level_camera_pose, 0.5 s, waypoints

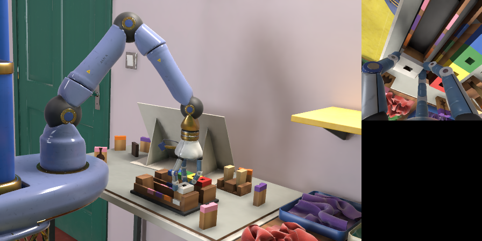R 46 481 1320, -1 100 -1, 65 1 76, 35, tips 0 -56 148, 8 6 148, -8 6 148. Base. Camera 574, 1 20 98, 100 -6 0
R511620580499600499565501576035t500500500i500500500m500500500 B500500500

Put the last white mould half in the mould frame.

R512621580499600499565501576043t500489498i503501500m497501500 B500499500
